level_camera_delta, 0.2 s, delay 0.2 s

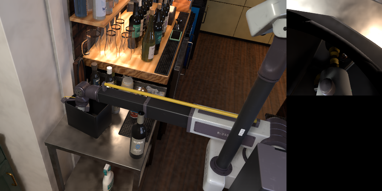R -256 996 938, -12 99 -8, -26 4 97, 40. Camera 1046, 6 65 76, 100 -9 0

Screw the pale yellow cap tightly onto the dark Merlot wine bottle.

R505448503
